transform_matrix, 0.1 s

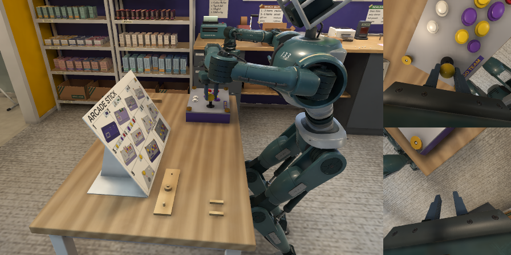R 311 -409 122, 0 0 -100, 92 -38 0, 29. L 396 -54 105, 0 0 -100, -93 -37 0, 33. Base. Camera 373 1076 572, 9 -87 -49, -100 -10 0
right matrix: 0.384 0.923 0.003 0.311 0.923 -0.384 -0.001 -0.409 0.001 0.003 -1.000 0.122; gripper: 0.029
left matrix: 0.366 -0.930 0.002 0.396 -0.930 -0.366 0.001 -0.054 0.000 -0.002 -1.000 0.105; gripper: 0.033
base: 0.000 0.000 0.000

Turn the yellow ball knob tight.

right matrix: 0.384 0.923 0.003 0.311 0.923 -0.384 -0.001 -0.409 0.000 0.003 -1.000 0.122
left matrix: 0.367 -0.930 0.003 0.398 -0.930 -0.367 0.000 -0.054 0.001 -0.003 -1.000 0.104; gripper: 0.048
